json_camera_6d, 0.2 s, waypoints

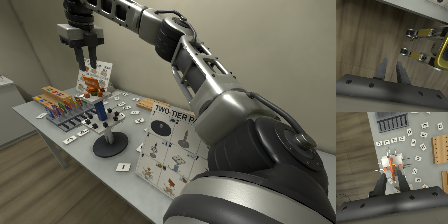R -279 -161 466, -22 74 63, 50 -47 73, 30. L -321 183 77, 9 75 66, 87 26 -41, 26. Base. Head -58 33. Camera 1271, 0 -84 -54
{"right": {"position": [-0.279, -0.161, 0.466], "rotation": [-0.836, -0.478, 0.268, 0.501, -0.467, 0.729], "gripper": 0.030}, "left": {"position": [-0.321, 0.183, 0.077], "rotation": [0.481, -0.612, 0.628, 0.873, 0.263, -0.411], "gripper": 0.026}, "base": [0.000, 0.000, 0.000], "head": [-1.013, 0.573]}

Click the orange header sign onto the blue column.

{"right": {"position": [-0.278, -0.185, 0.449], "rotation": [-0.837, -0.477, 0.268, 0.501, -0.468, 0.728], "gripper": 0.030}, "left": {"position": [-0.321, 0.183, 0.077], "rotation": [0.481, -0.612, 0.628, 0.873, 0.263, -0.411], "gripper": 0.026}, "base": [0.000, 0.000, 0.000], "head": [-1.012, 0.573]}
